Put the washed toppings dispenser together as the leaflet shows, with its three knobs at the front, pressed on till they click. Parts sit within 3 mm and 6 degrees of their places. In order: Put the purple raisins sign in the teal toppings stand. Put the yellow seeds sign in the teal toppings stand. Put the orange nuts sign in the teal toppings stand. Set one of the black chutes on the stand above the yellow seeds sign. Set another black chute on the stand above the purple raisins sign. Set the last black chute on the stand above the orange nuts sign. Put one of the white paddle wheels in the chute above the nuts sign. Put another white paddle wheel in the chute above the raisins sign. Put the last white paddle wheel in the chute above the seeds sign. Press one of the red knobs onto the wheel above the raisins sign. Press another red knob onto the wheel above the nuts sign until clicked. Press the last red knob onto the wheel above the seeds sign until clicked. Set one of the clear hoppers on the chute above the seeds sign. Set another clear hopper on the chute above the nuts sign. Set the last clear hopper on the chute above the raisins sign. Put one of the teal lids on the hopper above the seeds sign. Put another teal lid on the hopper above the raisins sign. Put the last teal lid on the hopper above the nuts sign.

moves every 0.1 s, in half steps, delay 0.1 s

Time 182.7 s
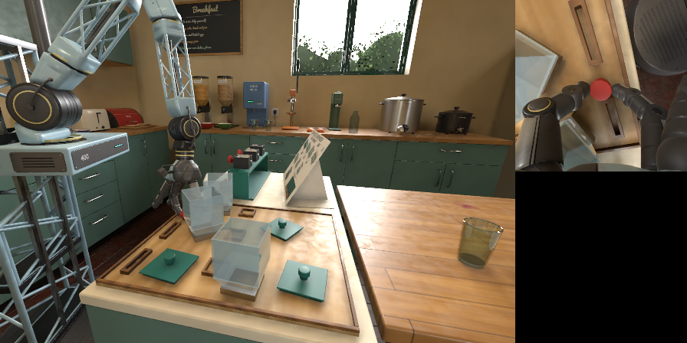C517 R437589433498598481416508553030t500471676i530618662m500525678r470618663e416408451

Rt500512497i500494504r500495504
R500488500i500496503r500496503
R500468500i500497502r500496502
R500452500i500495503r500497502
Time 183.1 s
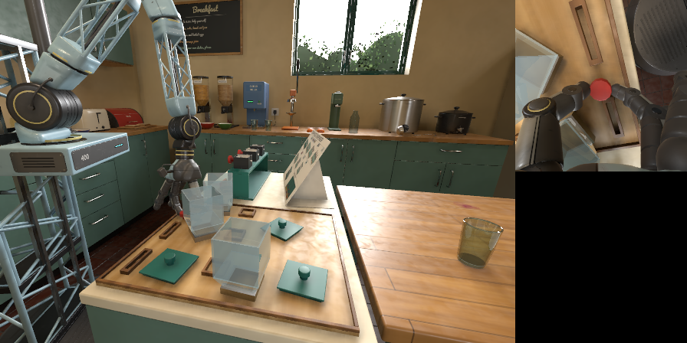C517 R437588433498598481416508553029t500472676i530611668m500524678r470611668e416407451

R500452500i500497502r500498501
R500464500500502500500i500497502r500495503
R500482500t500511496i500496502r500495503
Ri500498501r500495503
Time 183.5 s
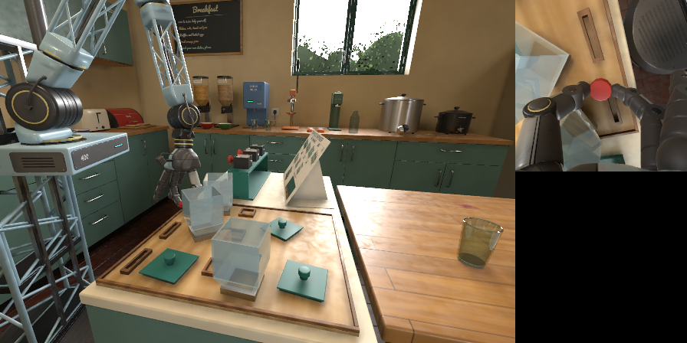C517 R437579433498598481416509554029t500472676i530606672m500525678r470605672e406400445

Ri500498501
Ri500497502r500497501
R500496500t500514495i500497501m500477491r500499500
R500472500t500522492i500499500m500466484
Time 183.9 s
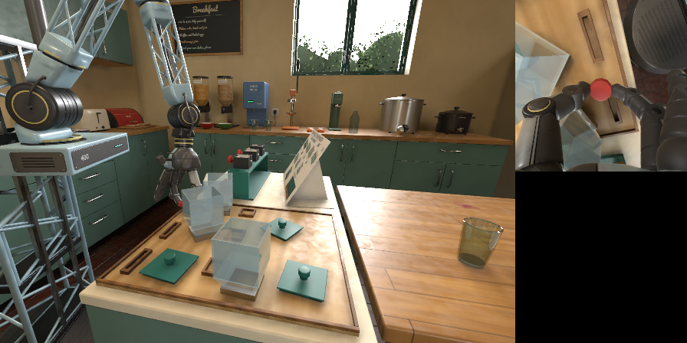C517 R437579433498598481416509554029t500472675i530603673m500525678r470601674e406400444

R500444502t500526490i500499500m500461481r500497501
R500412506502502498500i500497501m500460481r500496502
R503398516502504494500i500495502r500495502
R508394535503506490500i500495502m500460480r500496502
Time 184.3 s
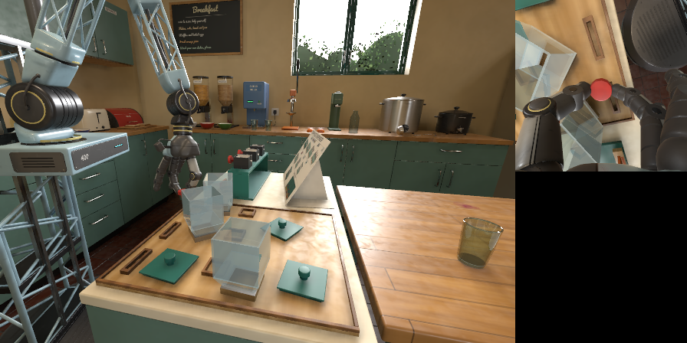C517 R437567434499598481417509555028t500473675i530600674m500524678r470599675e396394440

R512404555501510486500
R518424579501514480500
R521446596502518476500i500498501r500499500
R521470602500518476500
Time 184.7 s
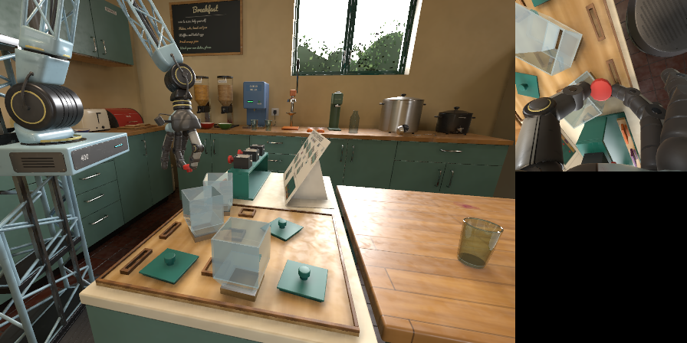C517 R440549446509598482423518561028t500473675i530596675m500524678r470595676e374385440

R521486600500518476500
R519498594500516476500
R518502589500514476500
R518506589500512476500
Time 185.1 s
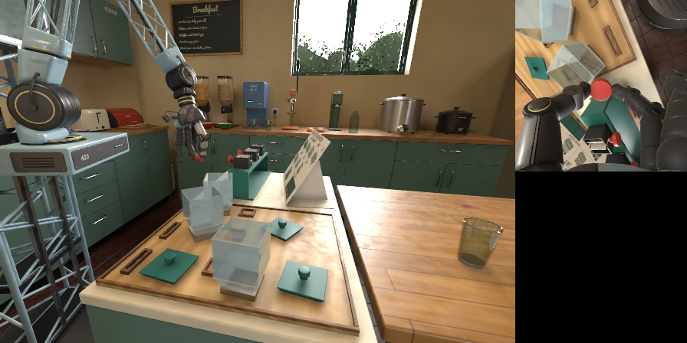C517 R444546465523595479435531569028t500473675i530595676m500524678r470595676e371384448

R518508591502512474500
R518506589504514472500e509514567
R518506589504514472500e507516569
R520506592506512468500
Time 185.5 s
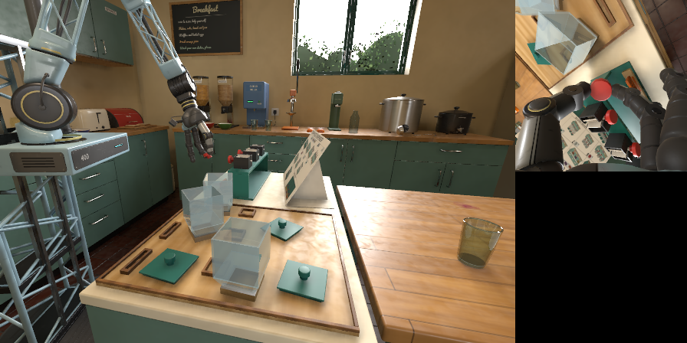C517 R448547482537590477448541575028t500473675i530595676m500524678r470595676e374387459

R519508594508512467500
R516506589510512467500
R516506589512512467500
R518508587515512465500
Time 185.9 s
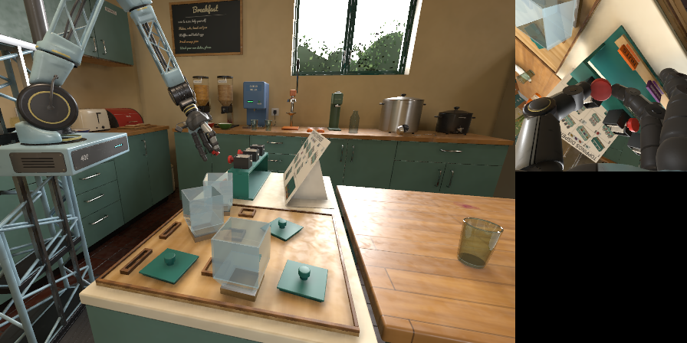C517 R452549501554581477465546582028t500473675i530595676m500524678r470595676e375391474

R516508583516512465500
R516506579518512465500
R517506577518510465500
R517508575518510465500
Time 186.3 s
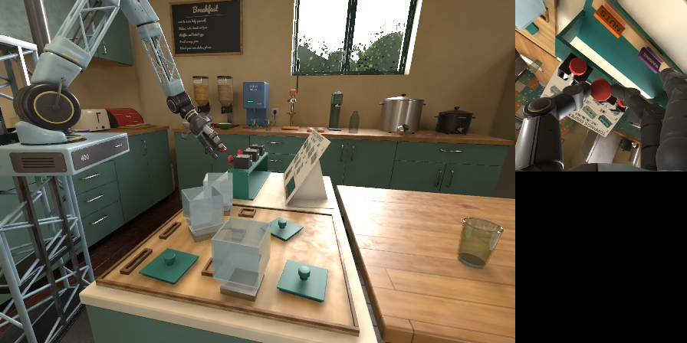C517 R456550518570569480484542589028t500473675i530595676m500524678r470595676e377398489

R515508573518512467500
R515508573518512467500
R517508573518512467500
R517508573518512467500
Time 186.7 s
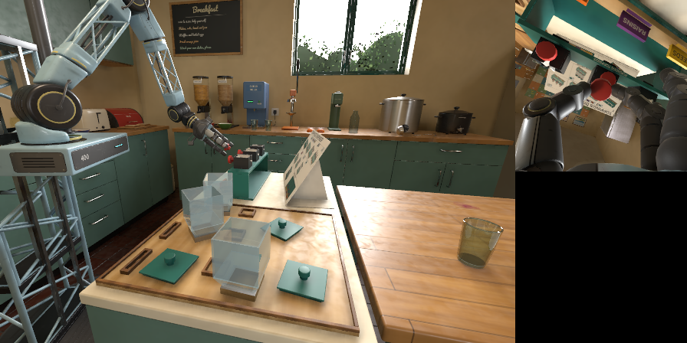C517 R460551533582554482500532595028t500473675i530595676m500524678r470595676e378407503

R517508575518514467500
R517508577518514467500
R518510581518516467500
R520508586516516467500
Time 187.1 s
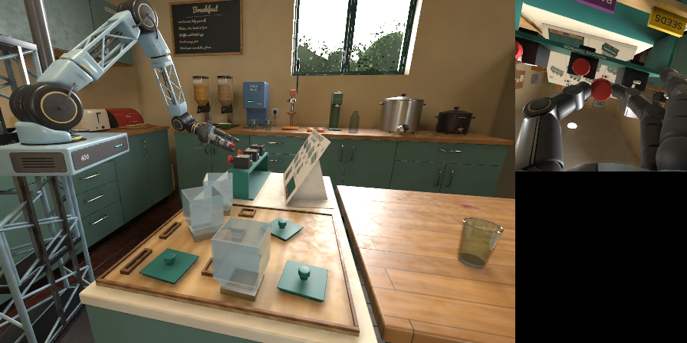C517 R463552549590537479515518597027t500473675i530595676m500524678r470595676e378419519

R524510586514516469500
R532518582512516469500
R543528567510514475500
R550536536505506484500
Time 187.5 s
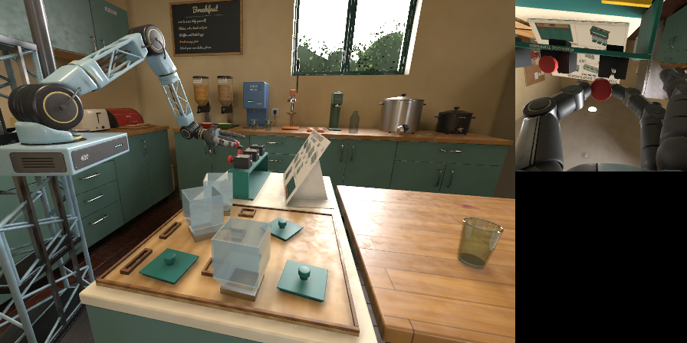C517 R469554566593520470530503595027t500473675i530595676m500524678r470595676e378437534

R548530505
R531518490500498498500
hold
hold
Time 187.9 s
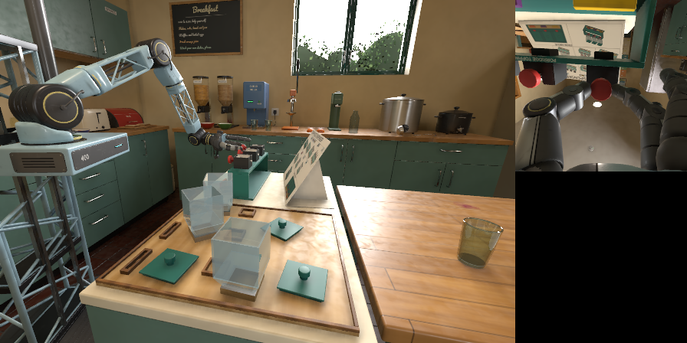C517 R477560568594516469532500595027t500473675i530595676m500524678r470595676e382448540

R500498498
hold
hold
R504500496
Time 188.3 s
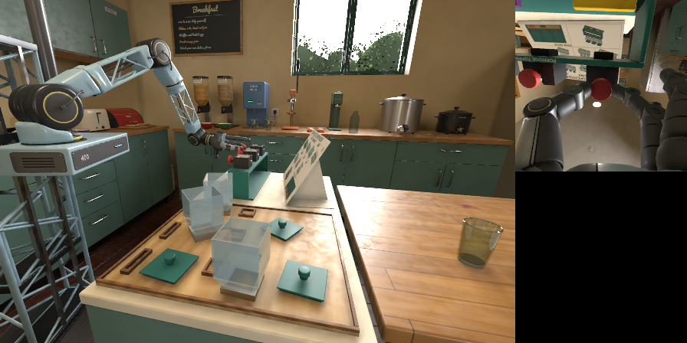C517 R477560568594516469531501595027t500473675i530595676m500524678r470595676e382448540

R509500493500502502500
R511500493
R508498497
R506498496
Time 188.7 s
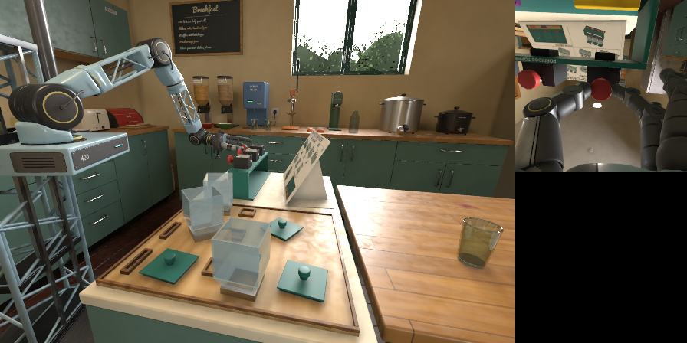C517 R478560567593517468532501595027t500473675i530595676m500524678r470595676e382448539

R508498497
R508500497
R510500499
R510500497
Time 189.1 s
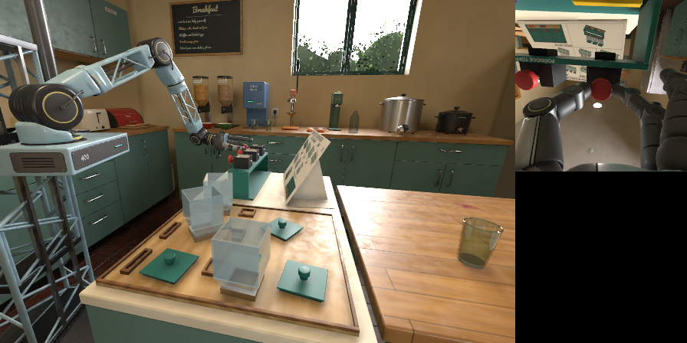C517 R480560567593517468532501595027t500473675i530595676m500524678r470595676e383448539

R512500495
R512502495
R512502497
R512500497
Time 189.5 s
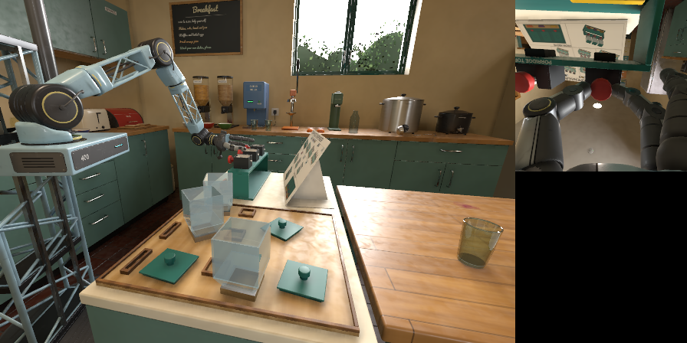C517 R482560566593517468532501595027t500473675i530595676m500524678r470595676e384449539

R512498495
R510498495
R510500495
hold
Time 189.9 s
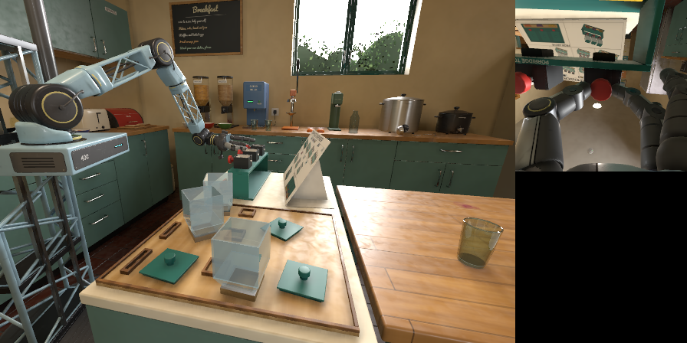C517 R483560567593517469532501595027t500473675i530595676m500524677r470595676e385449539

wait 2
R500502496
R494502498
R488500499
R486498501
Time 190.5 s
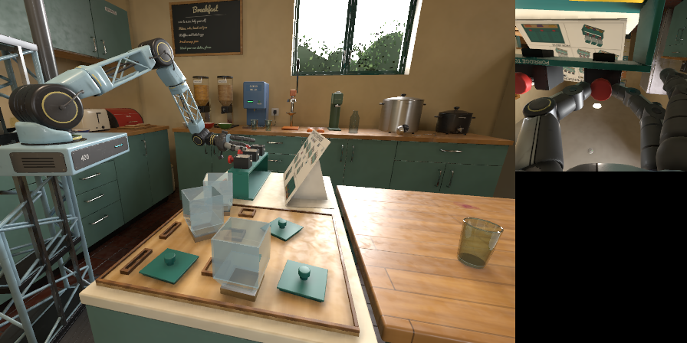C517 R483560566593517468532501595027t500473675i530595676m500524678r470595676e385449539

hold
R496500500
hold
hold
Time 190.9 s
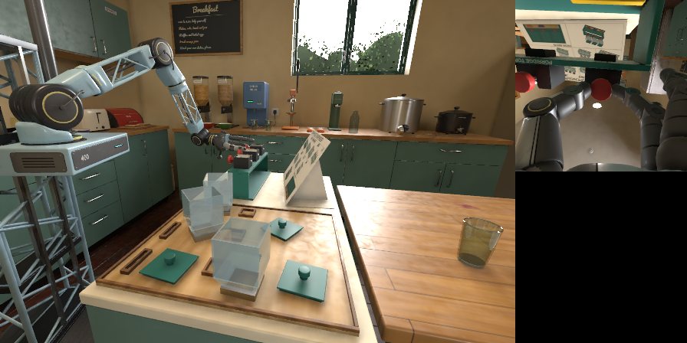C517 R481560566593517468532501595027t500473675i530595676m500524678r470595676e384449539

hold
R502498498
R506498498
hold
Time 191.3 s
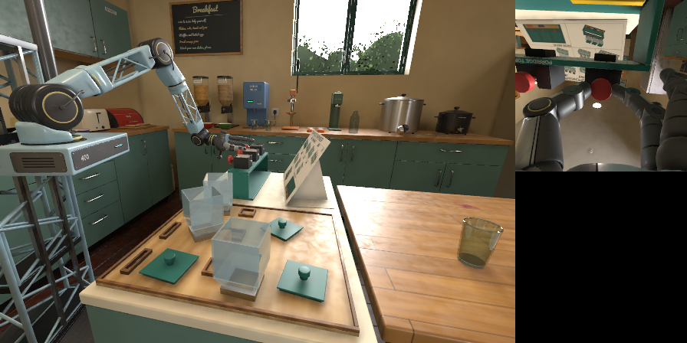C517 R482560566593517468532501595027t500473675i530595676m500524678r470595676e384449539

R502500498
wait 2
Rt500513496m500479492
Rt500499500m500499500
Rm500501500
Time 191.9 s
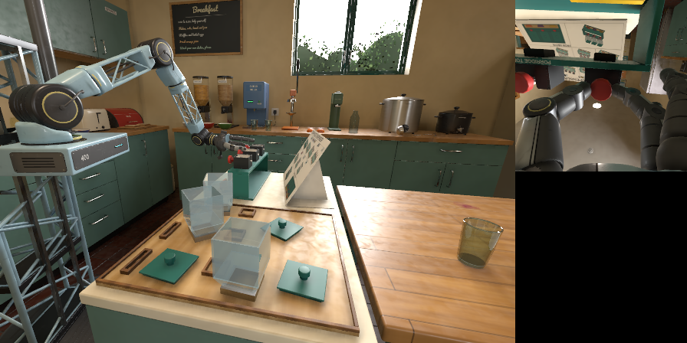C517 R482560566593517469532501595028t500473675i530595676m500524678r470595676e384449539

hold
Rt500500499
Rt500499500m500500499
Rt500495500i500502499m500504500r500502499
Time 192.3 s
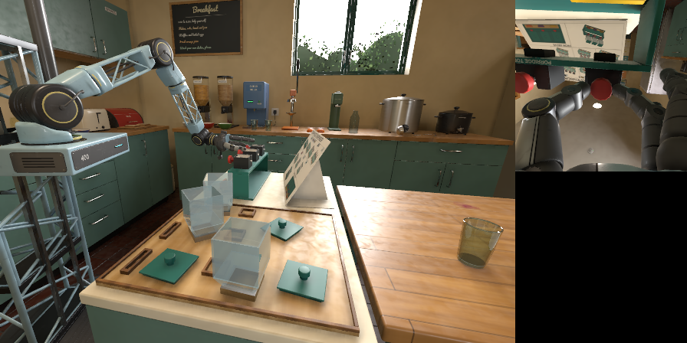C517 R482560566593517468532501595032t500471676i530595676m500527678r470595676e384449539

Rt500492500i500515492m500508500r500514492
Ri500520489r500520489
Rt500497500i500520488m500504500r500518489
Ri500515489r500513491
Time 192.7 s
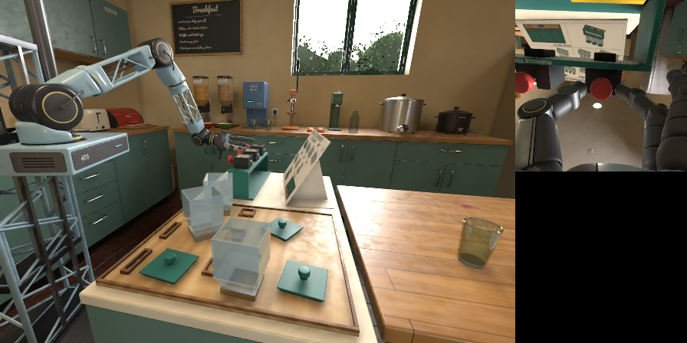C517 R482560566593517468532501595045t500465676i530607670m500533678r470606670e384449539

Ri500510492r500511492
Ri500507494r500508494
Rr500505496
hold
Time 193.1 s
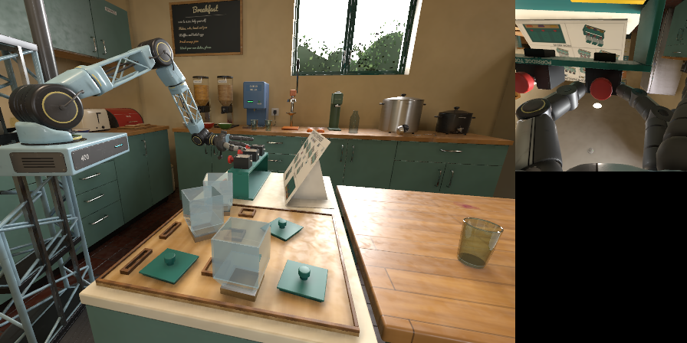C517 R482560566593517468532501595047t500464676i530623659m500534678r470623658e384449539

Rr500503497
Rr500503497
R498498500
R488494503r500503497
R478488504
R480490505
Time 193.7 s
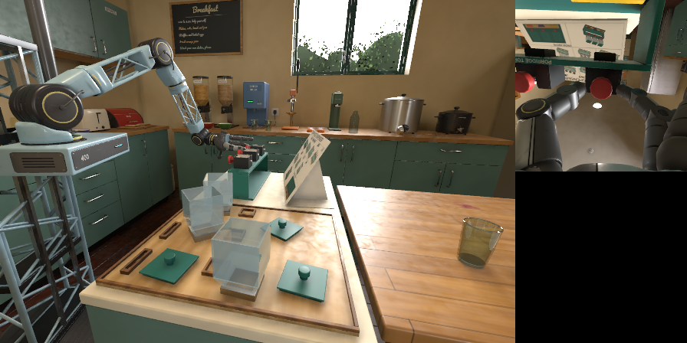C517 R481559566593517468532501595046t500464676i530624658m500534678r470622659e384448539

R492494501
hold
hold
hold
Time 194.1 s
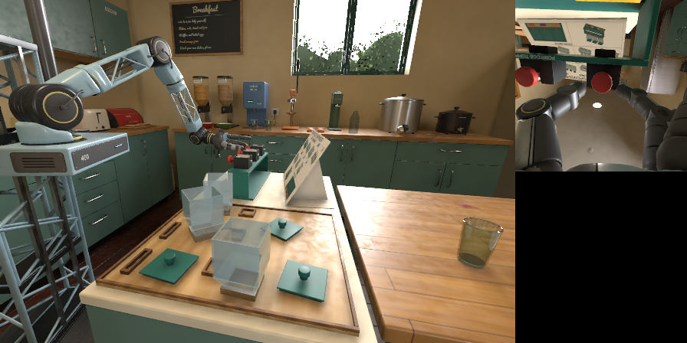C517 R479558567593517468532501595046t500464676i530624657m500534678r470622659e382447539

Rt500497501i500499501m500503501r500502498
Rt500485505i500491507m500516504r500495504
Rt500463505i500480514m500533504r500482512
Rt500449500i500471518m500548500r500480514
Rt500457496i500475513m500536497r500478511
